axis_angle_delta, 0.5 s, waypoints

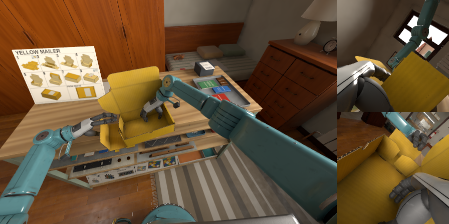R 560 50 837, 1 0 -100, -15 99 0, 53, tips 15 13 124, 21 81 125, 4 81 125. L 486 241 883, 34 -75 -57, -16 55 -82, 96, tips 15 12 123, 21 -104 125, 4 -106 125. Base. Head -4 48. Camera 156 -6 1332, 67 -5 -74, -7 -100 0

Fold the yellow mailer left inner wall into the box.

right position: -0.1 -0.3 -1.5; rotation: -0.76 0.54 -0.37 0.7; gripper: 5.0; thumb: 0.5 0.2 0.0; index: -0.1 -0.3 0.0; middle: 0.0 0.1 0.1
left position: 0.2 -0.6 -0.2; rotation: -0.20 0.98 0.05 0.1; gripper: 9.6; thumb: 0.0 0.0 0.0; index: 0.0 -0.2 0.0; middle: 0.0 0.0 0.0
base: 0.0 0.0 0.0
